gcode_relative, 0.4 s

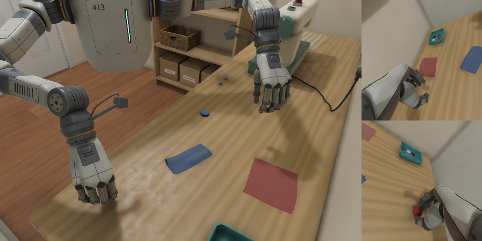R 555 -26 40, 0 0 -100, 94 34 0, 22, tips 15 20 125, 21 59 126, 3 55 126, -12 50 122, -28 52 109. L 401 395 134, 0 -1 -100, -100 1 0, 28, tips 16 -25 124, 21 -68 125, 4 -68 125, -12 -69 121, -28 -71 110. Camera 890 78 506, -76 14 -63, 17 98 1

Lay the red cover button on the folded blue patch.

T1 G91 G1 X-33.8 Y67.2 Z25.1 A0.0 B0.0 C0.0 S7.6
